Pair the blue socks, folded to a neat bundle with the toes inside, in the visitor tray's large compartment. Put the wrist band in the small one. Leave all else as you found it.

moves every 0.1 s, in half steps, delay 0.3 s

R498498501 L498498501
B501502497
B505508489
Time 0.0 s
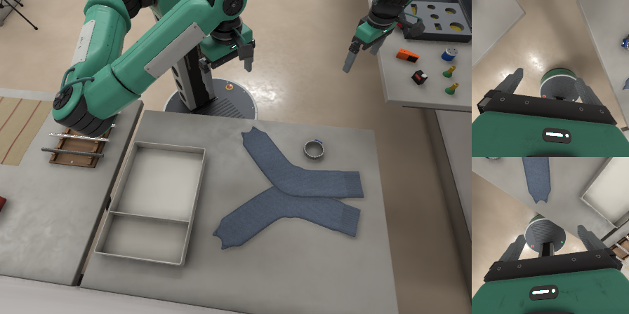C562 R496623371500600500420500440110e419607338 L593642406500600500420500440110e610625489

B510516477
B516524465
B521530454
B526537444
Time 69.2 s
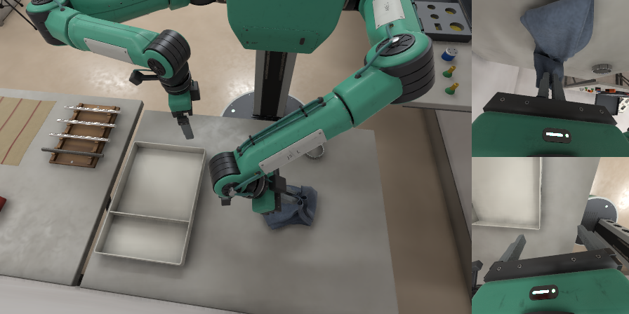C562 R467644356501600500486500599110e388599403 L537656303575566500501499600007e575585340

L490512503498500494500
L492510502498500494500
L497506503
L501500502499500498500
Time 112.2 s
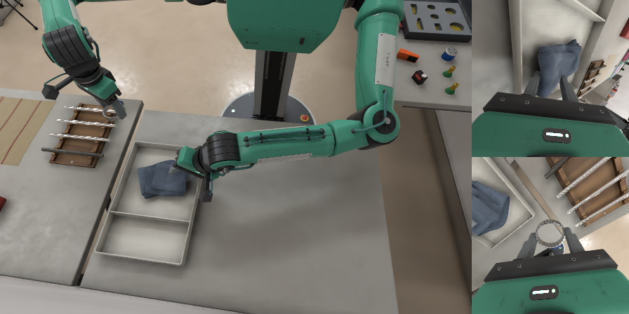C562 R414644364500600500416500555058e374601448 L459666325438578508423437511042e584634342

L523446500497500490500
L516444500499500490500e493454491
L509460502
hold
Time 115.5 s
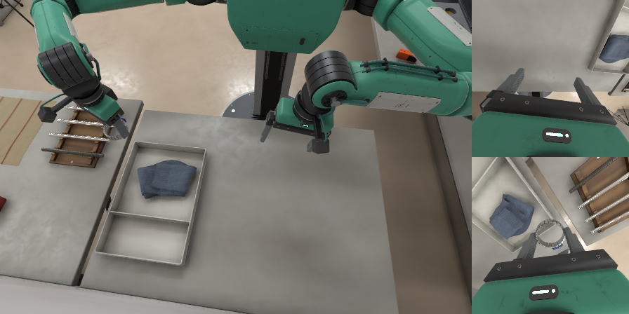C562 R421641344501600500416500555058e378600426 L532634330482598502403481514106e632602342

R518498452 L578502512499500490500
R516496452 L571500509500500492500
R516498454 L565502511500500492500
R516498458 L558502509500500492500
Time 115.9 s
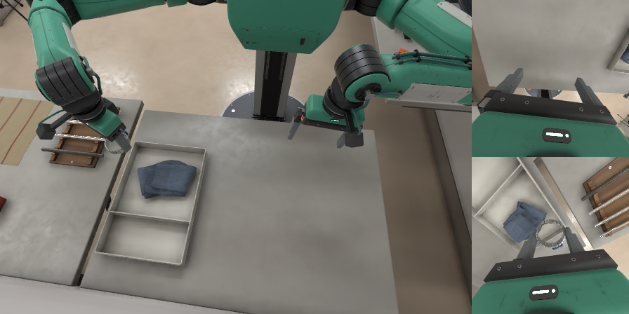C562 R425640333501600501416500555058e382598416 L549634332489599501402489514110e645601347

R514498461 L554502508498500492500
R511500466 L548502508498500494500
R510500468 L541504507501500496500
R510500475 L533504507501500496500
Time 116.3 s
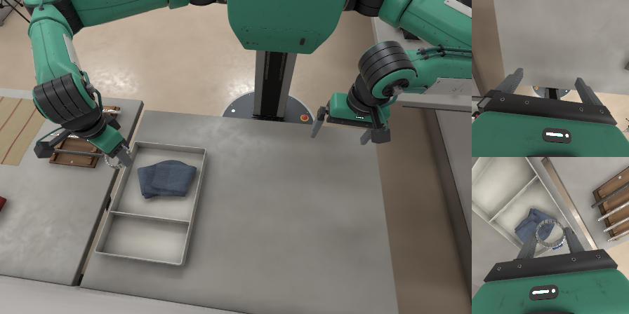C562 R428640323500600500416500555058e386597406 L563635334494600501401494514110e654601353

R509500479 L526502505499500496500
R505500488 L516500504
hold
hold
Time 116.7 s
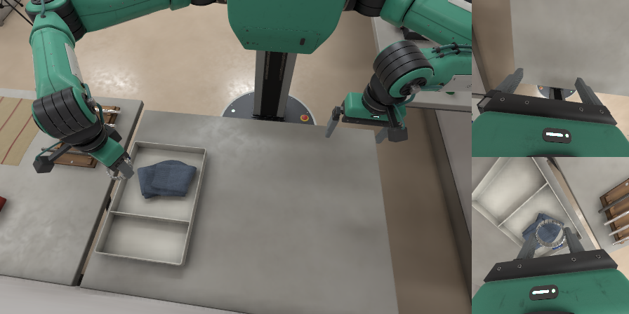C562 R430640316500600500416500555058e390597400 L572636335498600500401498514110e661602358

hold
hold
hold
R499498502
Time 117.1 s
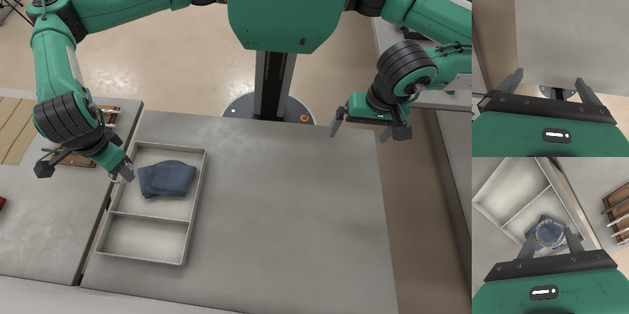C562 R430640315500600500416500555058e391597399 L574636335499600500401499514110e662602359

L498498501
hold
hold
hold
R504498493
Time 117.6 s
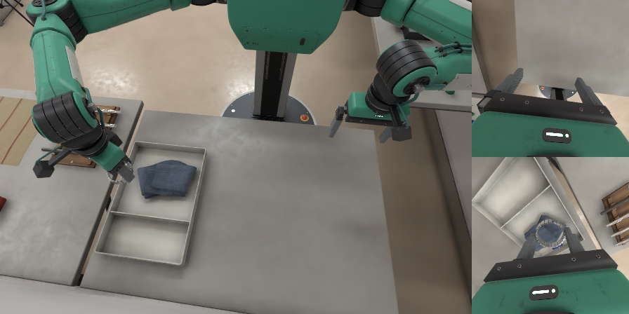C562 R430640315500600500416500555058e391598399 L573636335499600500401499514110e662602359

R507498481
R509500473
R512502468
R512504461
R513508457
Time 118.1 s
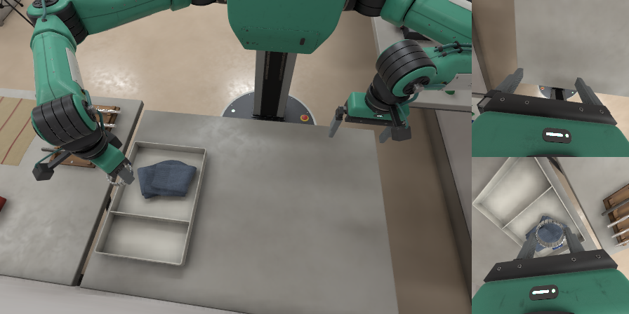C562 R430640313501600500416500555058e392597397 L573636335499600500401499514110e662602358

R514512455
R514514455
R516520452e539502460
R514524455
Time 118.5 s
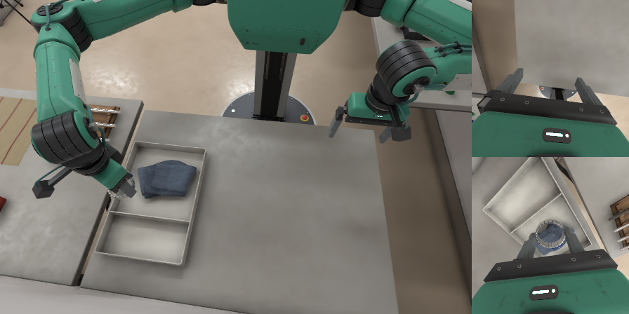C562 R433642304501600500416500555058e397598390 L573636335499600500401499514110e662602358

R514526459
R512530461
R511536466
R509538471
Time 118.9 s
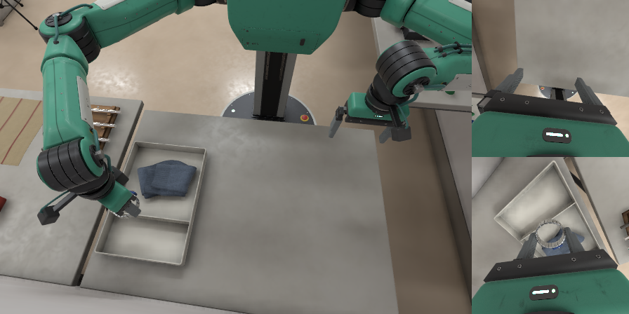C562 R436646294501600500416500555058e405598382 L573636335499600500401499514110e662602358

R506540478
R507542481
R505542486
R505540488
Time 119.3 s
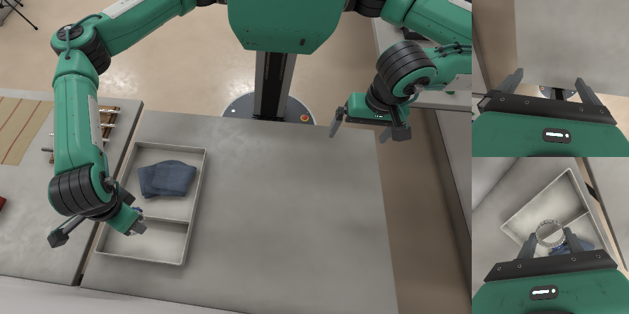C562 R438654286500600500416500555058e411602376 L573636335499600500401499514110e661602358

R502538493
R501534496
R500530500
R501522502
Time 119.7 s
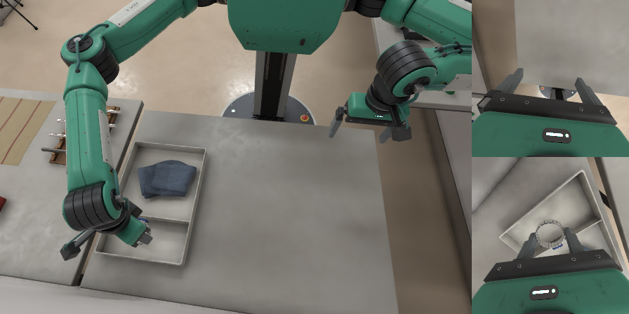C562 R439663282500600500416500555058e415606373 L573636335499600500401499514110e662602358

R501512502
hold
hold
hold
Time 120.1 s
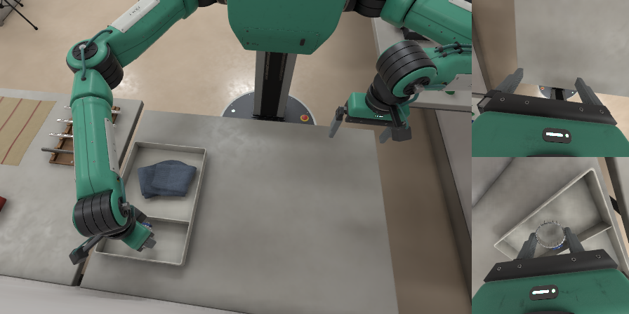C562 R439670282500600500416500555058e416609373 L573636335499600500401499514110e662602358

R501500502
R501504502
R501508504
R501508504
R501506502
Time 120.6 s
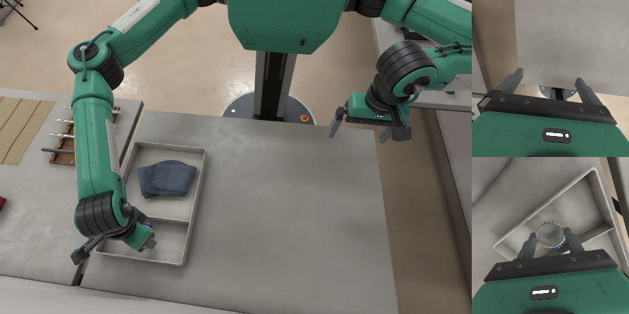C562 R439671281500600500416500555058e416609373 L573636335499600500401499514110e662602358

R501504502
R501504502
R499506502
R499506502
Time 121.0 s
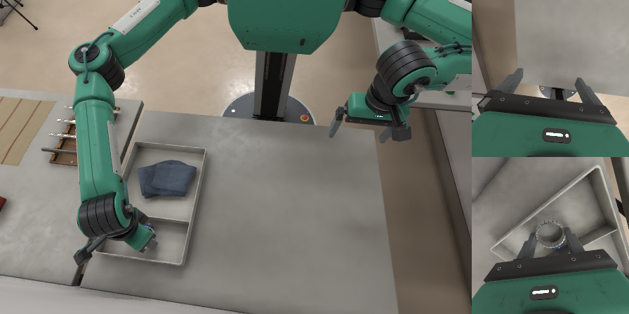C562 R439673281500600500416500555058e416610373 L573636335499600500401499514110e662602358

R501506502
R501498502
hold
hold
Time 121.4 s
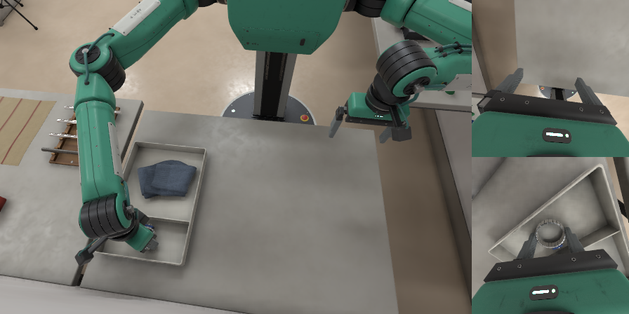C562 R439674282500600500416500555058e416611372 L573636335499600500401499514110e662602358

hold
hold
hold
R501498502500500500518
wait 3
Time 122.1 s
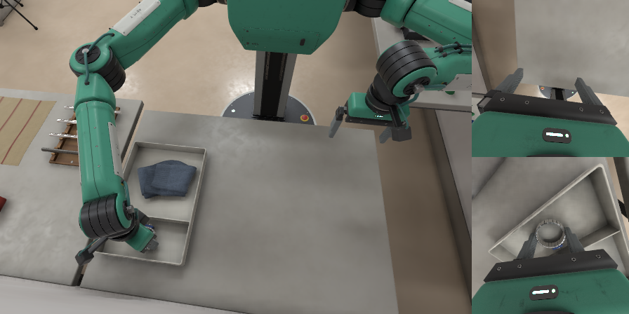C562 R439674281500600500416500555058e416611372 L573636335499600500401499514110e662602358

R499496502
R499488502
R501480502
R501468502
R499458504
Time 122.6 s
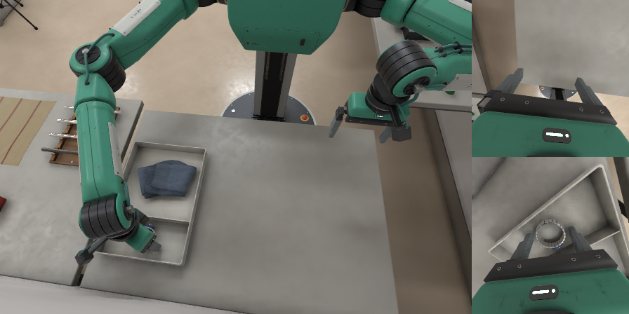C562 R439674281500600500416500555076e417611372 L573636335499600500401499514110e662602358

R499448502
R501448502500500500505
R502454501500498500500
R502464506500496500500
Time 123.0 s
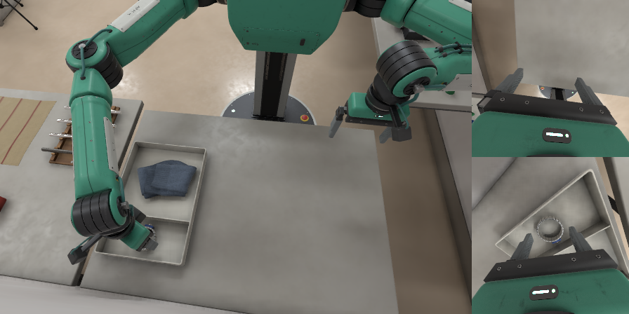C562 R439667282500600500416500555076e416608373 L573636335499600500401499514110e662602358

R500466508500494500500
R499464513500494500504
R501460518500494500500
R503458524500492500504
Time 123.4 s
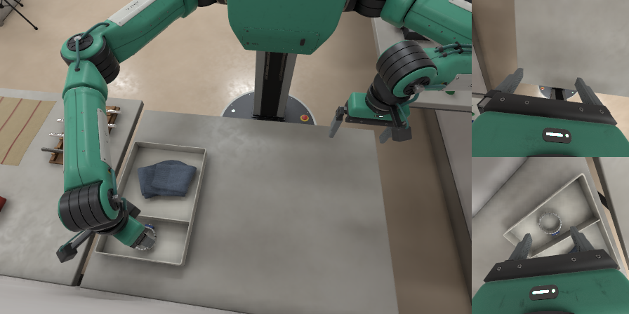C562 R439659282500600500416500554081e416604373 L573636335499600500401499514110e662602358

R504458530500492500500
R504460536500492500504
R503460543500490500500
R505460548500490500505
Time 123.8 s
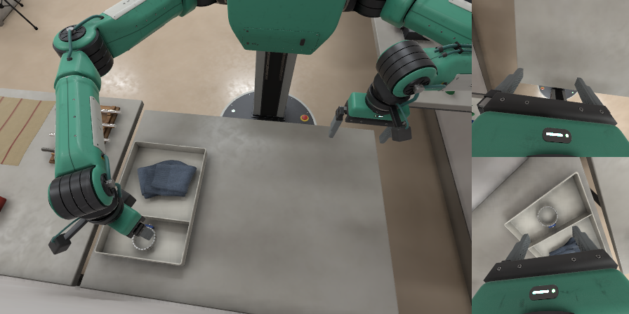C562 R439651285500600500413500549089e413601375 L573636335499600500401499514110e662602358

R505462555500490500500
R506464559502490499504
R507468562502490499500
R510472566502490499505
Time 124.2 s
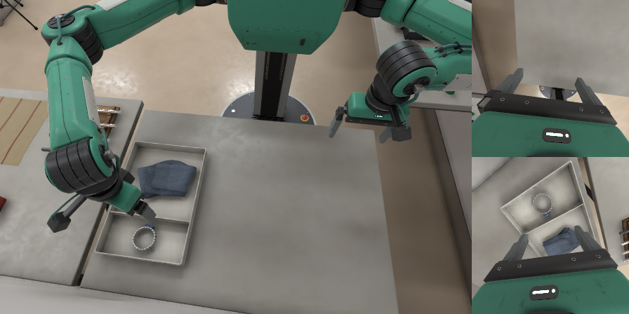C562 R441642295500600500409500542098e407597380 L573636335499600500401499514110e662602358

R508474568500492500500
R506476569500492500503
R506480567502490499500
R507486562502490499500
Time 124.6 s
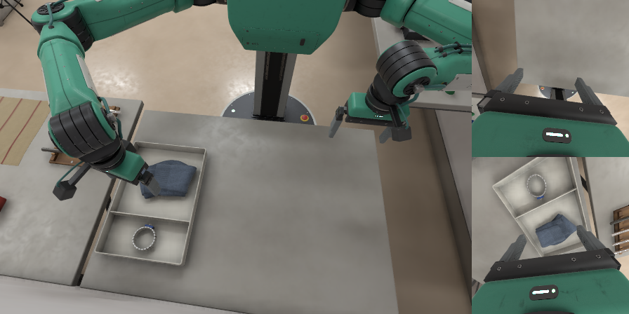C562 R442637306500600500407500536107e399595388 L573636335499600500401499514110e662602358

R506488559502492499500e478494533
R507490556499492498500
R506490552500492500500
R506492546502494499500
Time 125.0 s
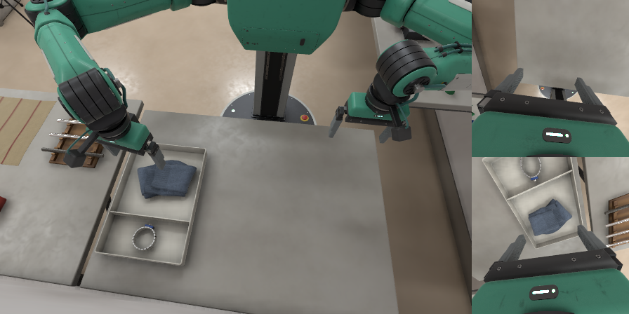C562 R443633321500600500404500529110e393595396 L573636335499600500401499514110e662602358

R507496540502494499500
R506498529
R503498518
hold
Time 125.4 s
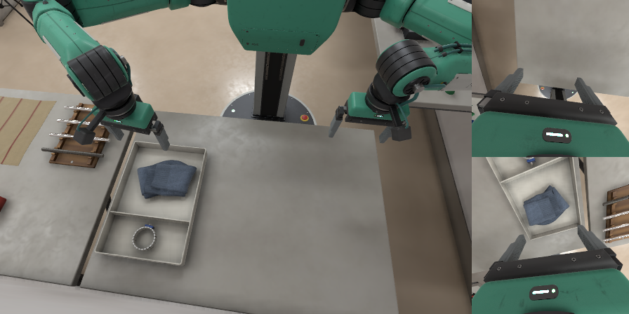C562 R445631331500600500403500525110e389594403 L573636335499600500401499514110e661602358

hold
hold
hold
hold
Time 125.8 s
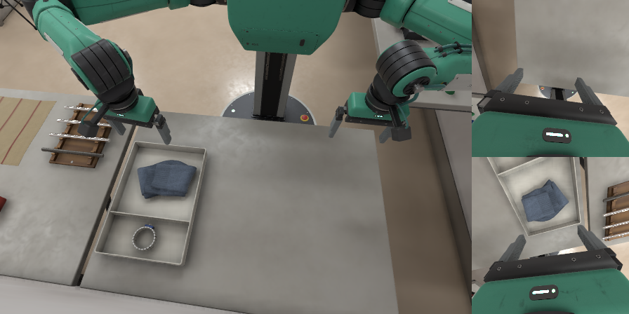C562 R445631334500600500403500523110e387595405 L573636335499600500401499514110e661602358

hold
hold
hold
hold
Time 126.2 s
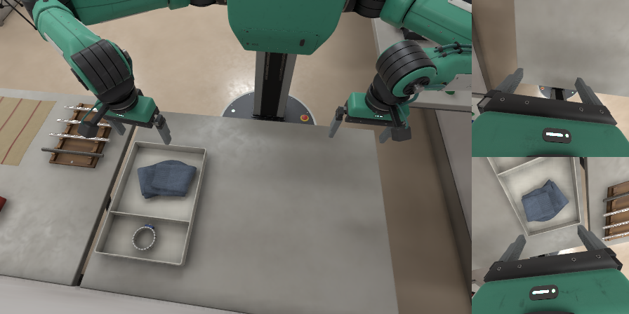C562 R445631334500600500403500523110e387595405 L573636335499600500401499514110e661602358

hold
hold
hold
hold
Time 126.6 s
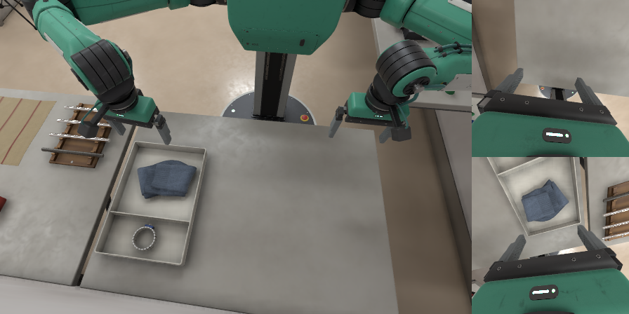C562 R445631334500600500403500523110e387595405 L573636335499600500401499514110e661602358

done
